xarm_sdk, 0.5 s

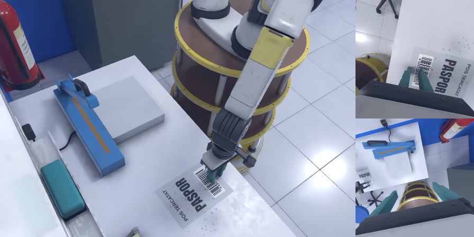R 510 -49 449, 0 0 -100, 0 -100 0, 110. L 509 455 13, 0 0 -100, 100 4 0, 24. Camera 910 729 856, -40 -48 -78, -82 57 7
right.set_servo_cartesian([510.3, -48.9, 448.9, 179.9, 0.1, 0.0])
right.set_gripper_position(850)
left.set_servo_cartesian([509.3, 454.7, 12.9, -180.0, 0.0, 92.1])
left.set_gripper_position(183)

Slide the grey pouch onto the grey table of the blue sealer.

right.set_servo_cartesian([510.3, -48.8, 448.8, 180.0, 0.1, 0.0])
left.set_servo_cartesian([509.1, 454.1, 10.9, -179.9, 0.1, 92.1])
left.set_gripper_position(0)
